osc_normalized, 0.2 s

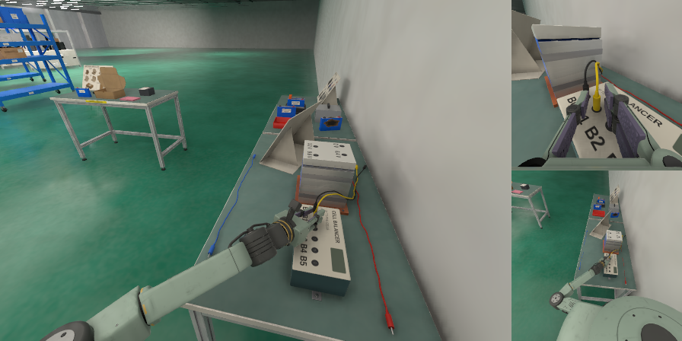R 771 48 105, 88 -41 -23, -42 -91 0, 26. Base. Head 21 32. Camera 240 32 570, 79 31 -52, 36 -93 0

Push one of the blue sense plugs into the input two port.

[-0.010, 0.003, 0.001, 0.004, 0.009, 0.007, 0.57, 0.000, 0.000, 0.000, 0.000, 0.000]
